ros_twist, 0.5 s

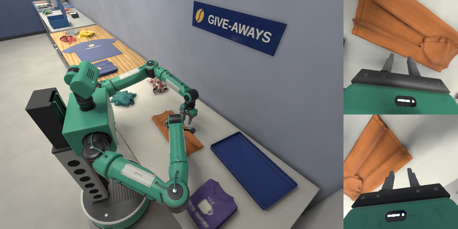R 492 -175 98, 9 2 -100, -32 -95 -4, 38. L 610 -11 101, -9 -2 -100, -50 87 3, 38. Base. Camera 270 -779 950, 21 70 -69, 96 -29 0

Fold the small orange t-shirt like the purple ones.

right_twist: {linear: {x: 0.015, y: -0.035, z: -0.041}, angular: {x: -0.04, y: -0.07, z: 0.63}}
right_gripper: {position: 0.038}
left_twist: {linear: {x: 0.052, y: -0.168, z: -0.042}, angular: {x: -0.04, y: 0.05, z: -0.33}}
left_gripper: {position: 0.038}
cmd_vel: {linear: {x: 0.000, y: 0.000}, angular: {z: 0.000}}
